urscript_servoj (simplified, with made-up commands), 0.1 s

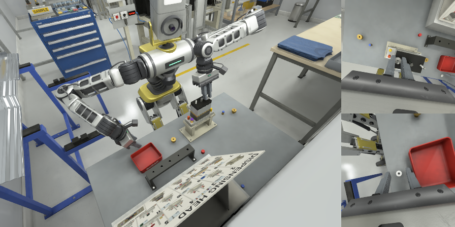R joints 113 113 -122 129 -79 80 -73, 241 -338 39, 0 42 -91, 100 0 0, 42. L joints 124 19 -96 118 -73 83 97, 337 16 216, 26 0 -97, 0 -100 0, 16. Torso joints 338. Base. Camera 722 -428 714, -58 36 -73, 57 82 -5
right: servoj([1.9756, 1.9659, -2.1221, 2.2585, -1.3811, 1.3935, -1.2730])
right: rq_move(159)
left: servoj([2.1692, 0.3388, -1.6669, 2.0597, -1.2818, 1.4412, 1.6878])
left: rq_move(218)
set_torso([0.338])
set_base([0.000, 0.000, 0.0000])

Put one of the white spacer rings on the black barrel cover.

left: rq_move(183)
